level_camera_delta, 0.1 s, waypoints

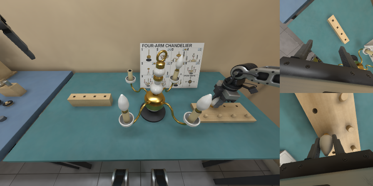R 427 423 332, 1 100 0, -15 0 -99, 33. L -354 120 244, -8 98 20, 77 -7 64, 76. Base. Head 0 46. Camera 476, 0 72 70, 100 0 0

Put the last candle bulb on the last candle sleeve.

R500460500500500500467 L501500501500501500500 B500500500 E501499
